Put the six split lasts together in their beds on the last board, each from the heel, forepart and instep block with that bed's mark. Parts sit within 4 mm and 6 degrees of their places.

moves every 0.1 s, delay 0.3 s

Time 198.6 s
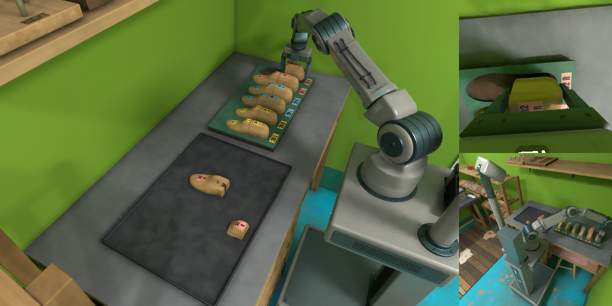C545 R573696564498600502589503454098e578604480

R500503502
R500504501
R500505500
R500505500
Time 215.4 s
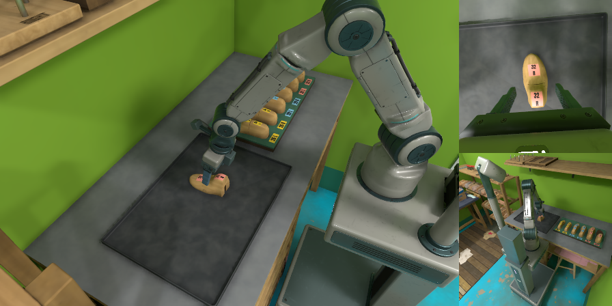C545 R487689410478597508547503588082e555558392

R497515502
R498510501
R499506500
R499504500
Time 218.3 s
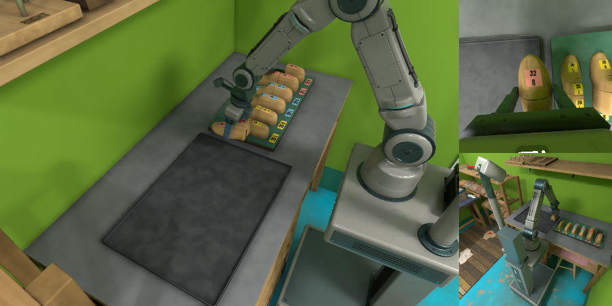C545 R503683457478597507546504589069e566554419

R524495563501500500500
R524497562e509510529
R523498561
R524499561
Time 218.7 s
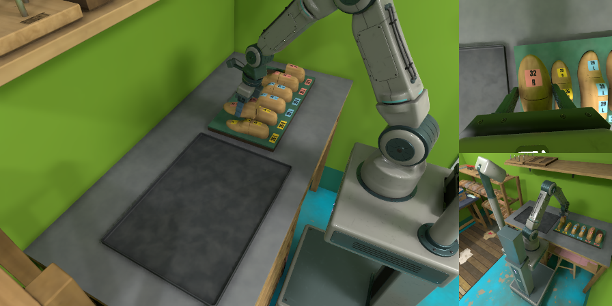C545 R513681483478597507546504589069e572555433

R524497561500499500500
R523496561
R524495562
R526495563
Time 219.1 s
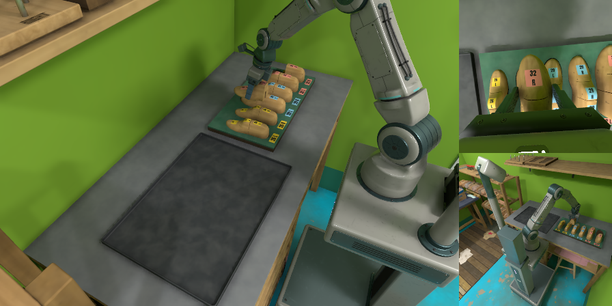C545 R523680509478597508546503589069e576561446

R526495563
R525496562
R525497563
R525497563
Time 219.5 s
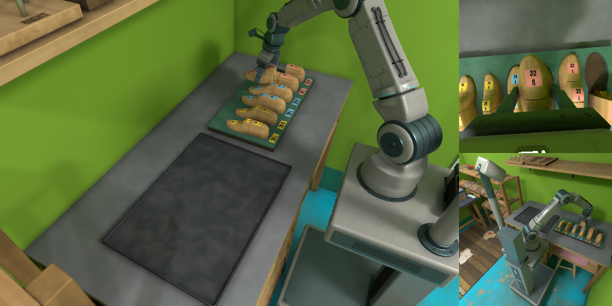C545 R534678535478597507545504589069e581569460

R522501557
R519505550
R515512539
R510521526
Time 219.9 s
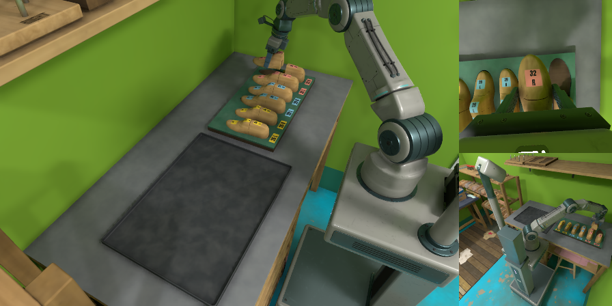C545 R544677561478597507545504589069e585586475

R505524514
R501520505501499500500
R500513502
R500508500
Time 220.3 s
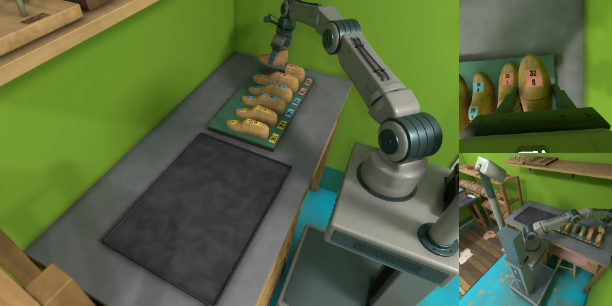C545 R550685575478597507545504589069e588608485

R500504500
hold
hold
hold
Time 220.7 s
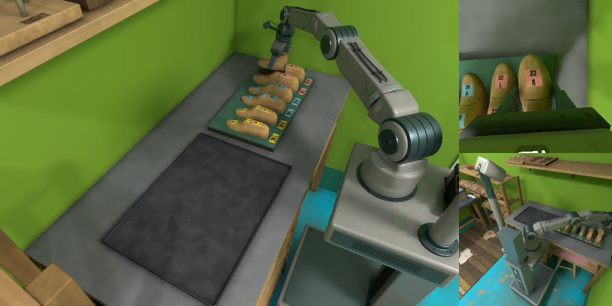C545 R550690576478597507544503590069e588614487

R501500499
R503502499
R504502499500501500500
R504502499
R504502500
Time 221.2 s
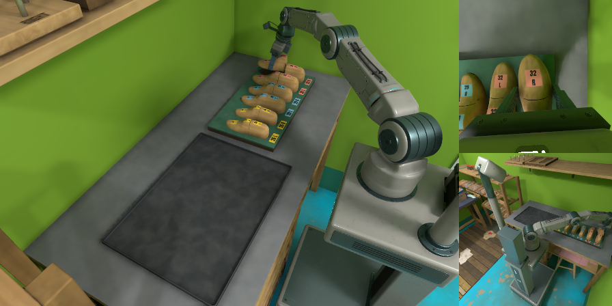C545 R550691576478597508544503590069e588613487

R503504500
R502505500
R501504500
R501502500
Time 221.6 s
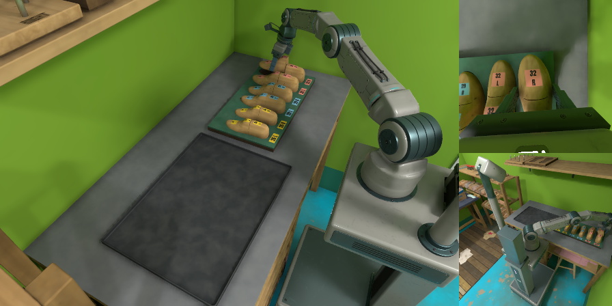C545 R552692576478597508545503589069e588612487

R501502500
R501503500
R501504499
R500505499
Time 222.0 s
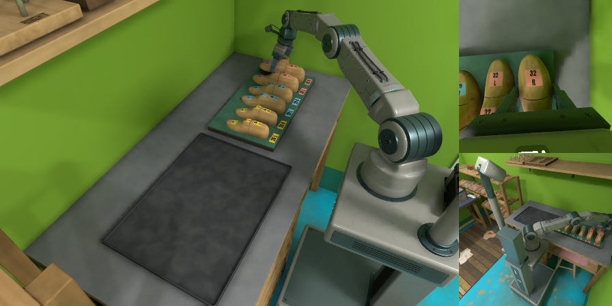C545 R552694576478597508545503589069e589613487

R500505499
R500506500
R500505500
R500505500
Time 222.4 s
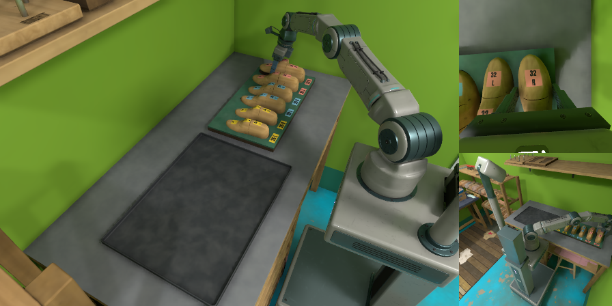C545 R553696576478597508545503589069e589613487

R500505499
R500506499
R500505499
R500505500
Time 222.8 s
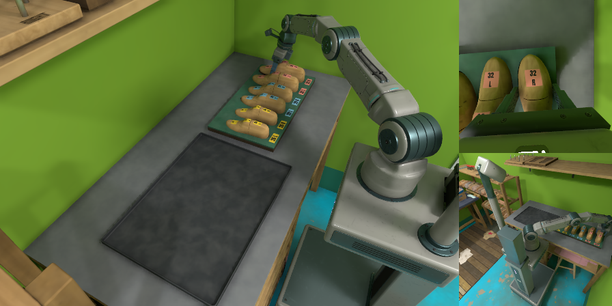C545 R553698576478597508545503589069e589614487

hold
R500500500
hold
hold
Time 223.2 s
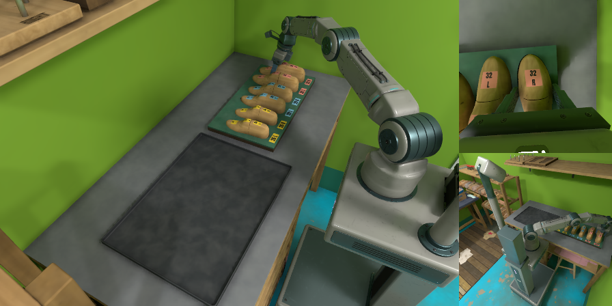C545 R553700575478597508545503589069e589615487

hold
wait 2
R500500500500500500514
R500500500500500500507
hold
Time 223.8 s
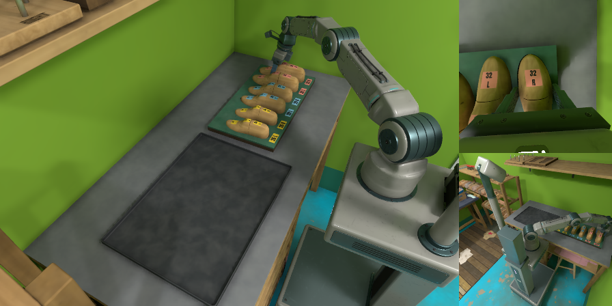C545 R553700575478597508545503589069e589615487

hold
hold
hold
hold
hold
